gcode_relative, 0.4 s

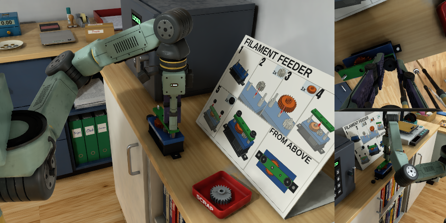R 583 118 963, 0 0 -100, -27 -96 0, 23. Base. Camera 340 -564 1405, 27 82 -50, 95 -32 0

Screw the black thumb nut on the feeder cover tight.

G91 G1 X-0.3 Y-0.2 Z-0.2 A-0.2 B0.1 C-0.3 S0.0
